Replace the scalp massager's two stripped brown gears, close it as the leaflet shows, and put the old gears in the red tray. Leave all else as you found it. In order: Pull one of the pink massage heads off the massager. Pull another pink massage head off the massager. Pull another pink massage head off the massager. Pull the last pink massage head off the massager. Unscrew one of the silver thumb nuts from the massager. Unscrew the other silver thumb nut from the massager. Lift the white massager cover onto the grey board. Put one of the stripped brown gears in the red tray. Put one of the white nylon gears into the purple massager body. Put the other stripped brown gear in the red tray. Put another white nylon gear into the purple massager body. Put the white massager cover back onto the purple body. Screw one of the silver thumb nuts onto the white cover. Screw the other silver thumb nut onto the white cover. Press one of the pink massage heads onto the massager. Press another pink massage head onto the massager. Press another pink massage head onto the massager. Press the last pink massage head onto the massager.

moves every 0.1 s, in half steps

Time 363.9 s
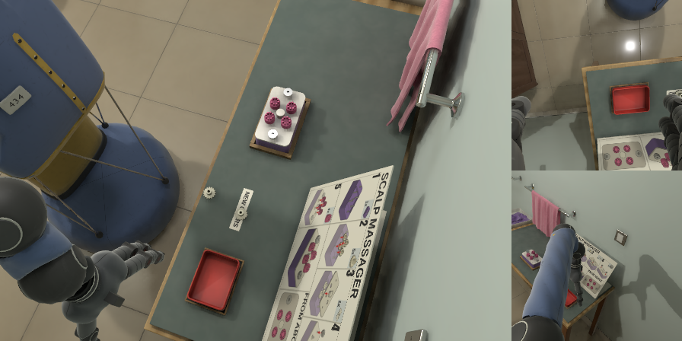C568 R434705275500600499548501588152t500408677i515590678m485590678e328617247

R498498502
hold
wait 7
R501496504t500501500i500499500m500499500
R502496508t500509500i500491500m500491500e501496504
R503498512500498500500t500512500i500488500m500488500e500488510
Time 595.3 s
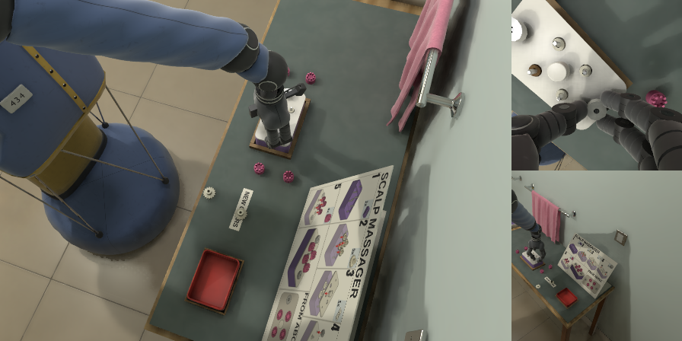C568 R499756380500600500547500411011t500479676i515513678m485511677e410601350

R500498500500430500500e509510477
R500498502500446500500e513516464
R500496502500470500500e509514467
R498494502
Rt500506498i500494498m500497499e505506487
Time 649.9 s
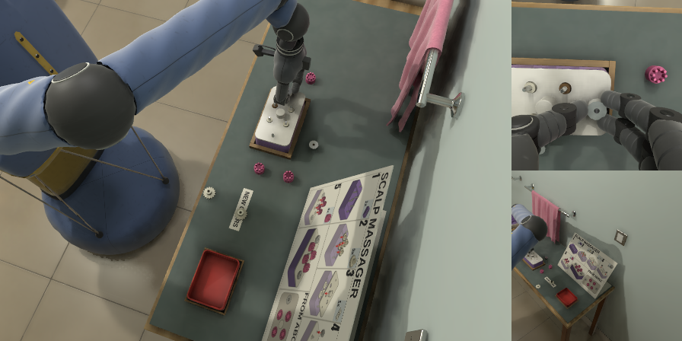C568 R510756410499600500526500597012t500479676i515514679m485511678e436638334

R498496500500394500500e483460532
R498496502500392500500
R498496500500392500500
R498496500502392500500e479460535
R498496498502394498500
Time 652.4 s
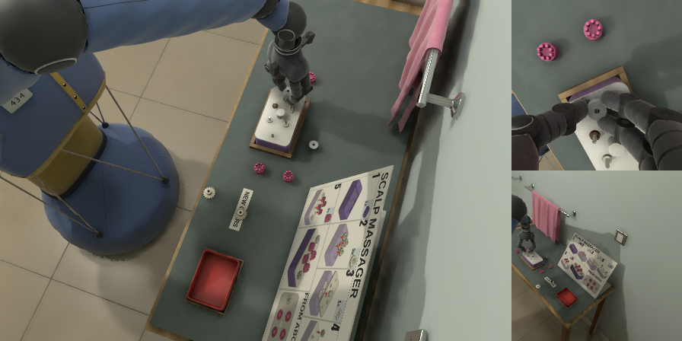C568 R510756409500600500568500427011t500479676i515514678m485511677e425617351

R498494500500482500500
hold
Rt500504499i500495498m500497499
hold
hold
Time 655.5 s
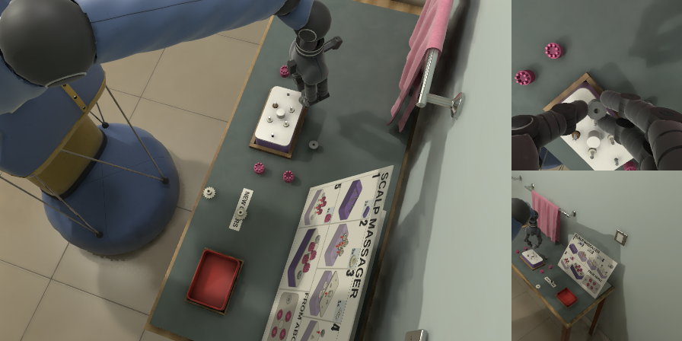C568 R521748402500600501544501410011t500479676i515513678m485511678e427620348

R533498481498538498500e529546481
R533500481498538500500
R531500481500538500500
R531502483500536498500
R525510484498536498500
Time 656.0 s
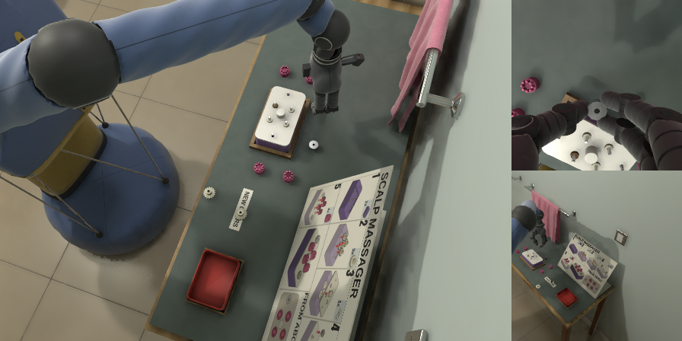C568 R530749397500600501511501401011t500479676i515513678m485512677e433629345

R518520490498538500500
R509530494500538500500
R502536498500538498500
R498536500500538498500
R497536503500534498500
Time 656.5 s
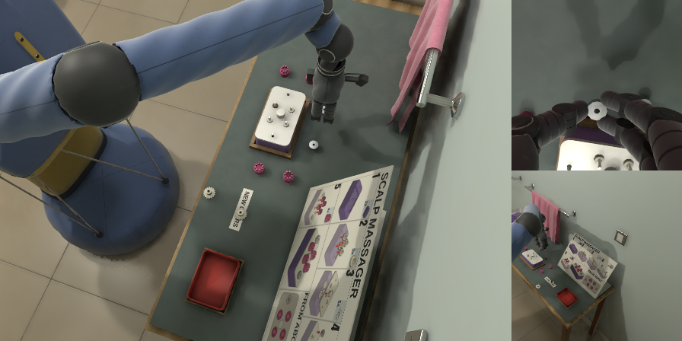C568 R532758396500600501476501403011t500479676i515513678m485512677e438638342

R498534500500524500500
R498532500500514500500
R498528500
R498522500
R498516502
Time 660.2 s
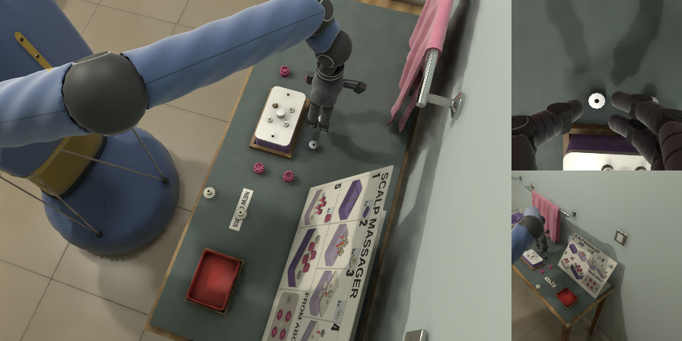C568 R532762396501600500467501405031t500473677i515526678m485526678e440642341

R496438499500510500500
R490440500500520500500
R471450500498526500500
R453466500498530500500
R439484501500530500500
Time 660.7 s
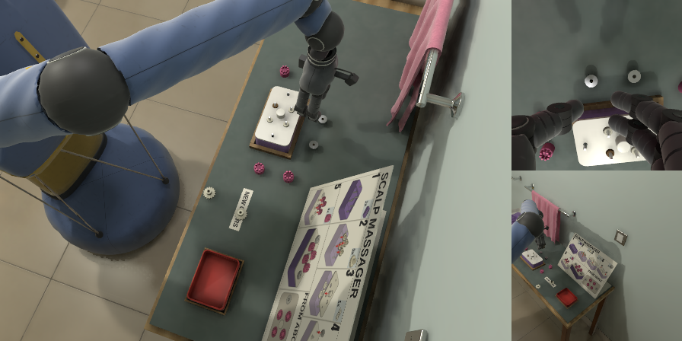C568 R525748396501600500448500414031t500473677i515526678m485526678e435635337

R434492500500530502500
R434496500500528502500
R437498502500528502500
R437498502500528502500
R439500501500526502500
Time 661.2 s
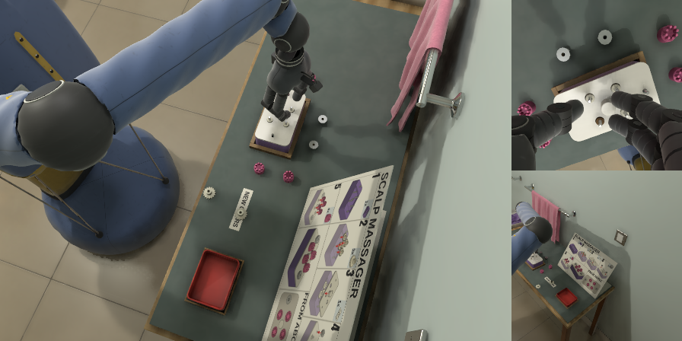C568 R510748396501600500430501429031t500473677i515526678m485526678e431634324

R453508500500518502500
R468516503
R484518503
R495512503
R498506502
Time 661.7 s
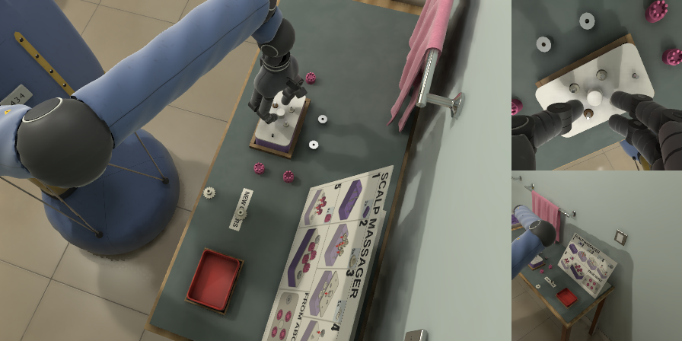C568 R503752396500600500424500435031t500473677i515526678m485526678e431636318

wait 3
Rt500502499i500498499
R500500502t500505499i500496499m500498500
R501504504t500502500i500499500m500500501
R499508506t500504499i500497500m500498500
R499508504500498500500t500499500i500500501m500499500
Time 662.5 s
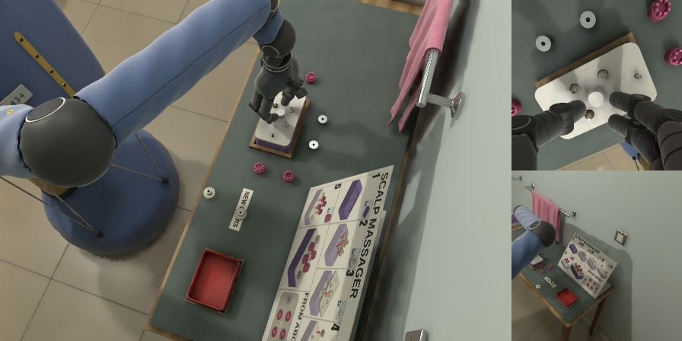C568 R503753397500600500424500435027t500476676i515524678m485525678e432637319

R498508502
R500508502t500498501i500501500
R498510502
R498510502
R500506500
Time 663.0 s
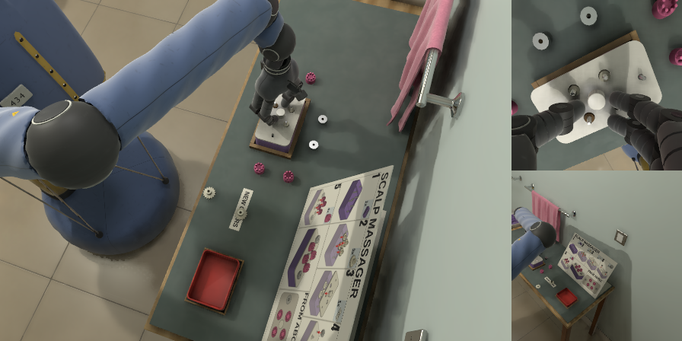C568 R503756397500600500425500434027t500475677i515524678m485524678e433639319

R500502502
R498500502
hold
hold
Rt500505500i500495500m500496500
hold
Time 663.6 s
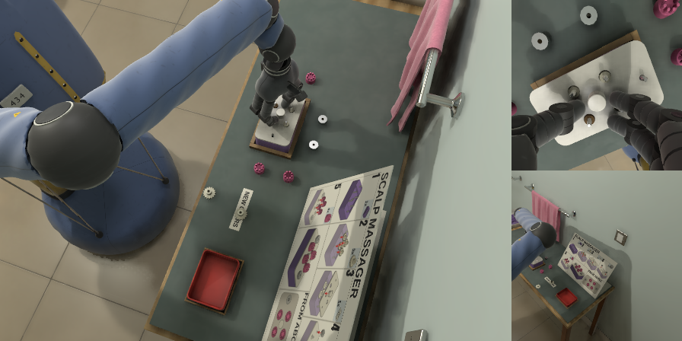C568 R503757397500600500425500434025t500476677i515523678m485524678e433639319

Rt500506500i500495500m500496500
Ri500496500m500496500
Rt500502499i500499500m500499500
Rt500505498i500496498m500498499
Rt500508496i500494497m500496498
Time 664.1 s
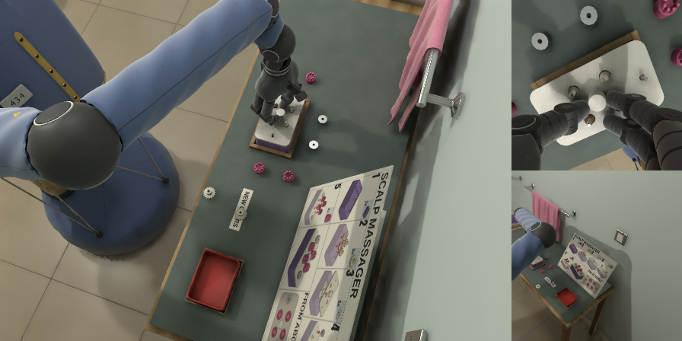C568 R503757397500600500425500434016t500481677i515519678m485519678e433639319

Ri500493497
Rt500507498i500492498m500496499
hold
hold
Rt500507498i500491497m500499500
Rm500499500
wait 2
R498496500t500505498i500493498m500501501
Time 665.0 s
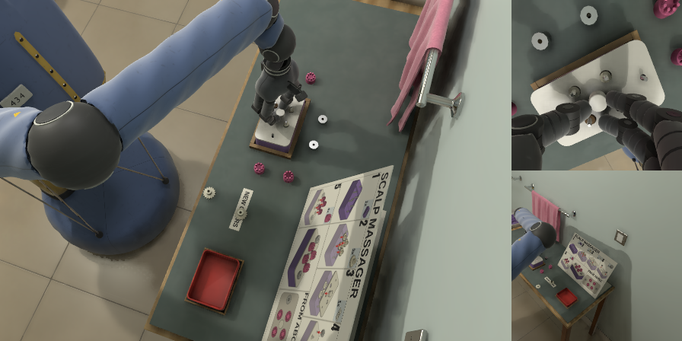C568 R503757397500600500425500434011t500483676i515520678m485513676e433639319

R500494500
R500492500t500504498
R498492500m500501500
R498492500t500504499i500494498
R498492502i500493498
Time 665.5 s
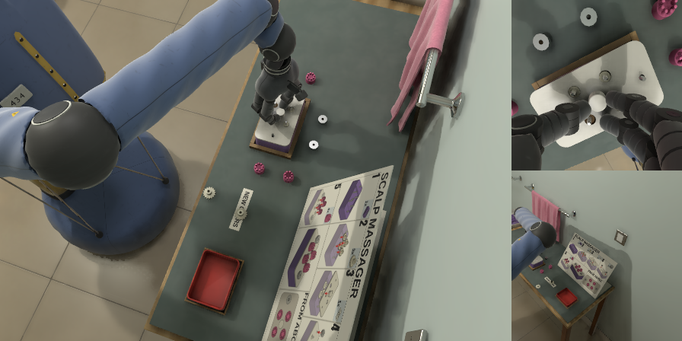C568 R503755397500600500425500434013t500482677i515519678m485515677e432639319

R498492502t500505498
hold
Rt500505498
hold
hold
R498496502
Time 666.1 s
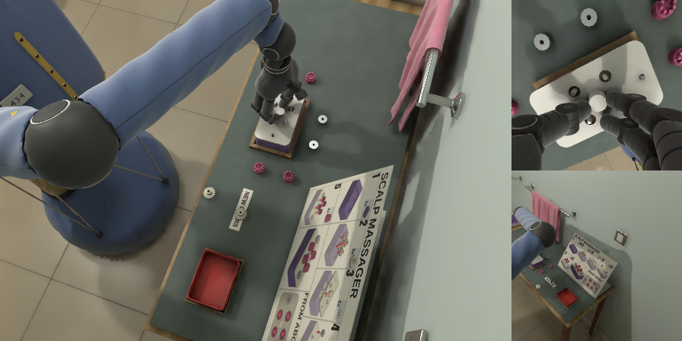C568 R503755397500600500425500434013t500482676i515520678m485515677e432638319

R498492502
R500490500
R500488500
R498486502i500492498
R498484502
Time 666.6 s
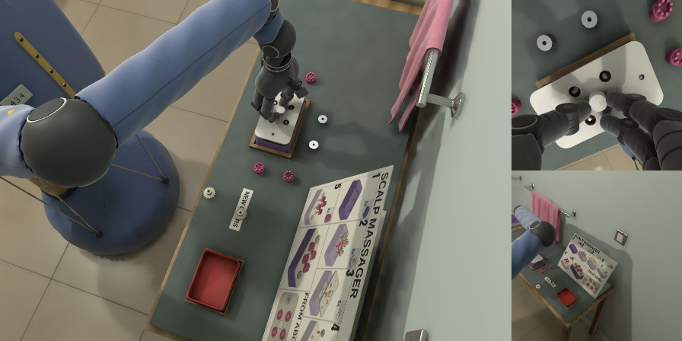C568 R503752397500600500425500434013t500482676i515520679m485515677e432637319

R498484502
R498486502
R498486502t500504499i500493497
R498486502
R498488502
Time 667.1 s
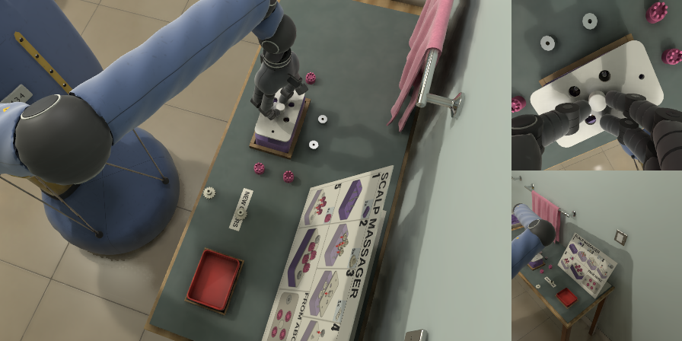C568 R503749397500600500425500434013t500482677i515519678m485515677e431635319

R500492502
Ri500494498
Rt500504499
hold
hold
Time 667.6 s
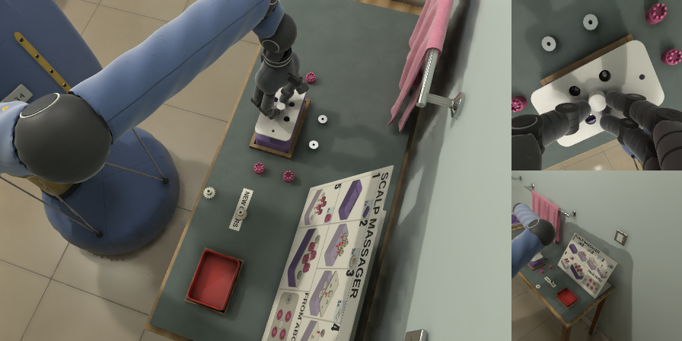C568 R504749397500600500425500434013t500482677i515519678m485515677e431635319

R500496500m500501500
R504496499
R512494497t500503499
R519492494
R529492492
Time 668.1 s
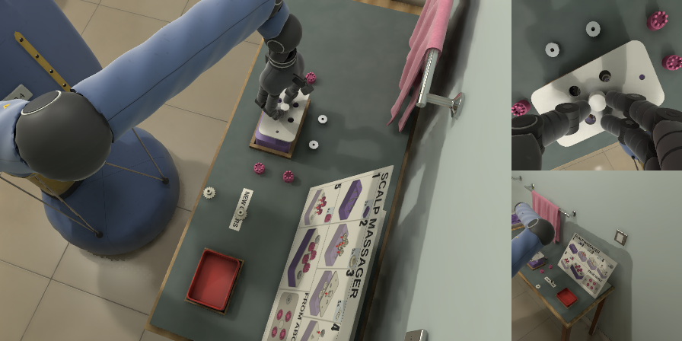C568 R507748396500600500425500434014t500481677i515519678m485516677e431635320

R536494488
R544496486
R548496485
R548496485
R550498485
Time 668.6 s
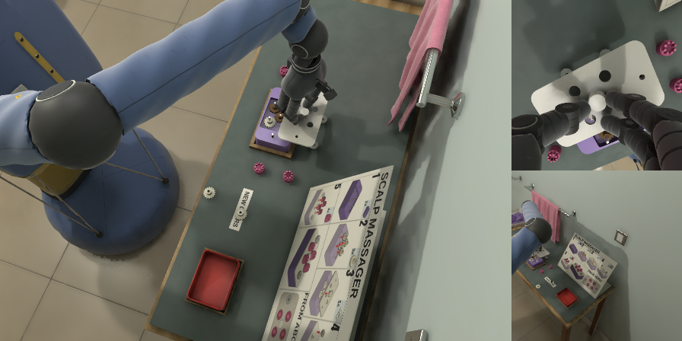C568 R519747392500600500425500434014t500481677i515519678m485516677e433637325

R551500483
R550500483
R550498483
R550500485
R550504487
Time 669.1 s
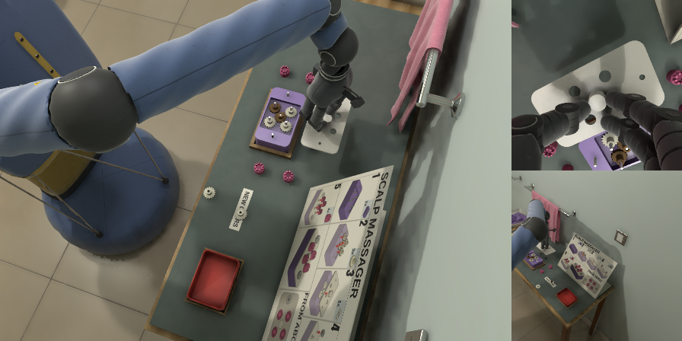C568 R533748387500600500425500434014t500481677i515519678m485516677e437640333

R550512485
R542522487
R534532488
R525540491
R519544494
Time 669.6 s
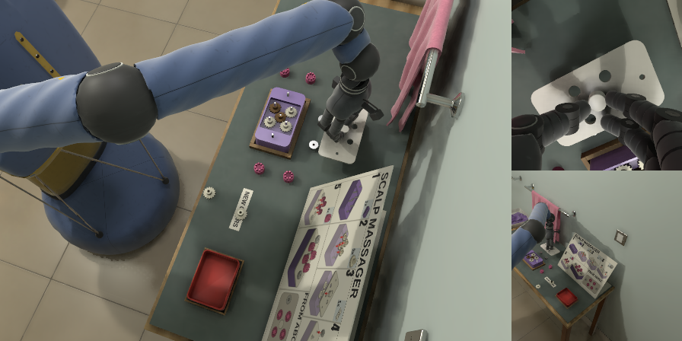C568 R543755384499600500425500434014t500481677i515519678m485516677e442648340

R512544497
R506542499
R502532500
R498524500
R496516501500500498500
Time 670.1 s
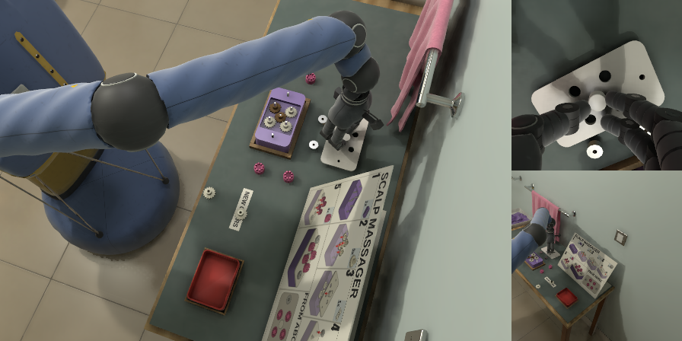C568 R545766383500600500425500434014t500481677i515519678m485516677e445655340

R498508500
hold
R498498500
hold
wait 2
R498498500
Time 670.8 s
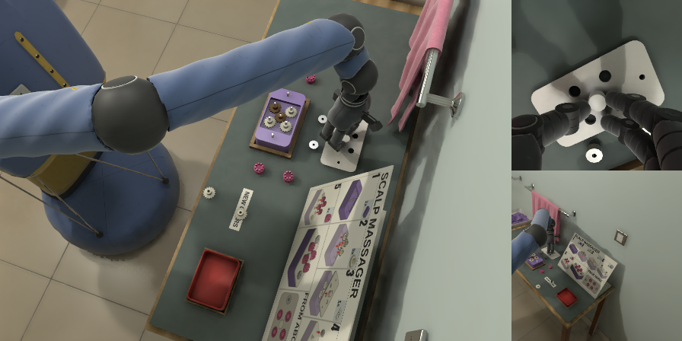C568 R545767383501600500425500434014t500481677i515519678m485516677e445656339

R498500500
R498502500
hold
R498500500
R498502502
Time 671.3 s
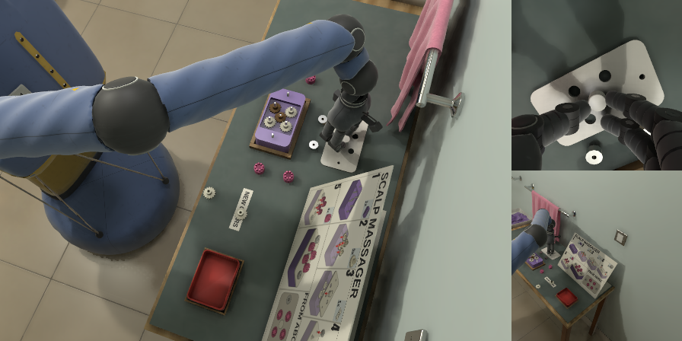C568 R545768383501600500425500434014t500481677i515519678m485516677e445656339

hold
R498496500
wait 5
Ri500495499
Rt500501500i500498500
R497498503t500499500i500501500m500501500
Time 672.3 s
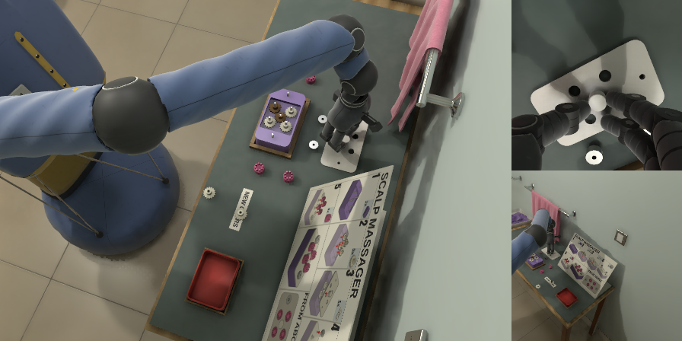C568 R545768383501600500425500434014t500481677i515520679m485516677e445656339

Rt500498500i500502500m500503500
Rt500496500i500503500m500504500
Rt500495500i500504500m500505500
Rt500494500i500504500m500505501
Ri500502499m500504501
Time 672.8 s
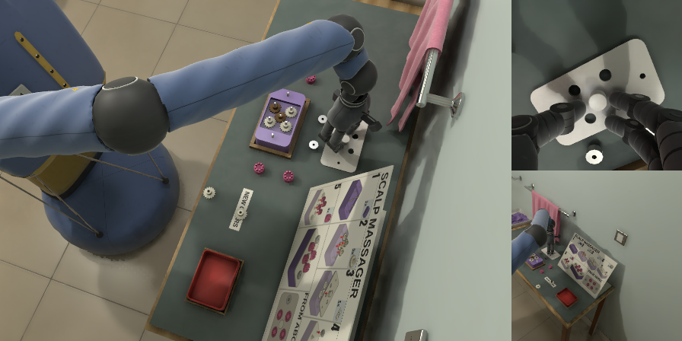C568 R544768383501600500425500434026t500475677i515524679m485522677e445656339

Rt500498499m500503501
hold
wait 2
R498492500
R498486500
R498472500
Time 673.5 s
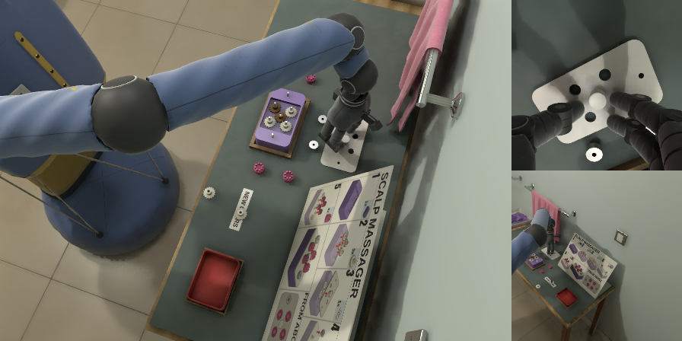C568 R544766383501600500425500434028t500474676i515525678m485524678e445655339

R498460500
R500448500m500501500
R496442501500502500500
R484438503
R471440506
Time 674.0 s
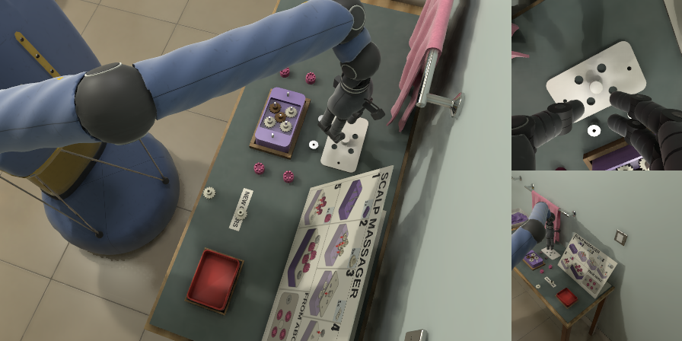C568 R543753383501600500424501435029t500474676i515525678m485525678e442648340

R452460513
R436478518
R431492523500502502500
R431494523
R430496526
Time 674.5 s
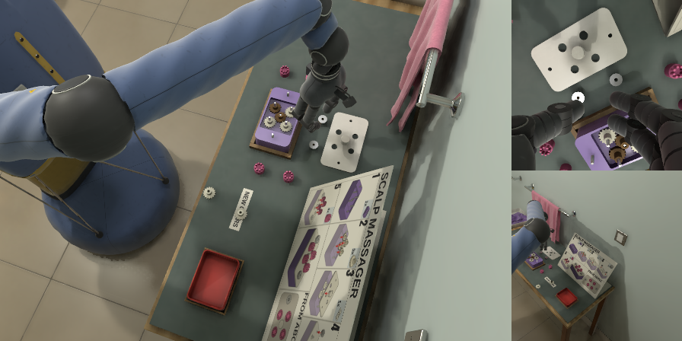C568 R527748389501600500424501435029t500474676i515525678m485525678e436640329

R430496526
R431496523500502502500
R433496523e482476483
R435496522e478462495
R439498522
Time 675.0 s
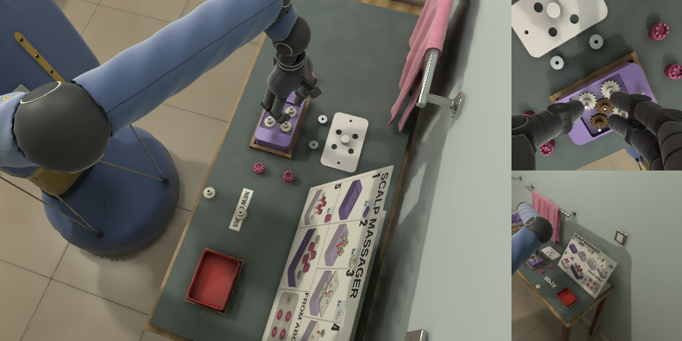C568 R511748394501600500423501436029t500474676i515525678m485525678e431633323

R454508516
R472516510
R487516505500502502500
R495512503
R497506503
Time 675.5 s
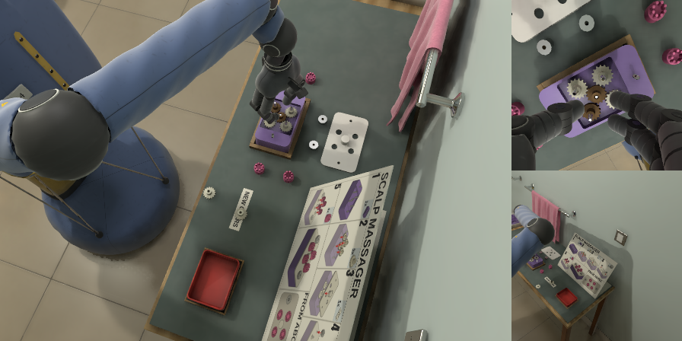C568 R504752396500600500423500437029t500474676i515525678m485525678e430634320

hold
hold
R500498500
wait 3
R500498502
hold
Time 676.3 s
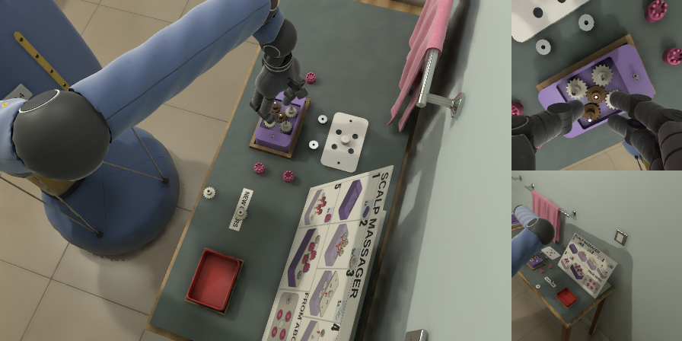C568 R504752396500600500423500437029t500474676i515525678m485525678e431634320

hold
hold
R498500502t500504500i500496500m500496500
hold
R497502503500498502500t500504500i500496500m500496500
R497504505503496503500t500504500i500496500m500496500
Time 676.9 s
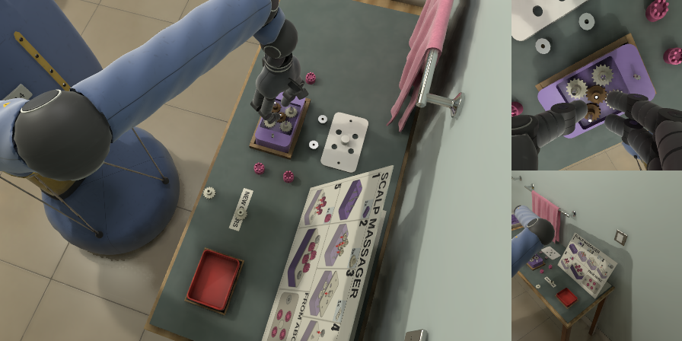C568 R504752396500600500423500436021t500477676i515521678m485521678e431634320

R497506505503496503500t500502500i500498500m500498500
R497508503t500502500i500498500m500498500
R497508503500498502500t500502500m500498500
R498508502t500501500m500499500
R498508502t500502499i500498499m500498499
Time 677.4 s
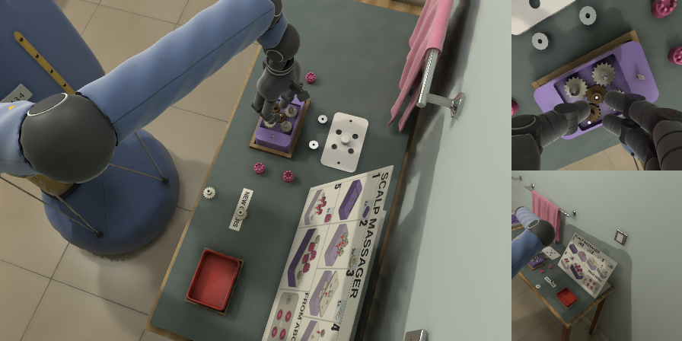C568 R503755397497600502424499434015t500481676i515518678m485518678e432636320

R498510502t500500501i500500501m500500501
R498510502t500499501i500500501m500500501
R498508500
R498506500
R498504502
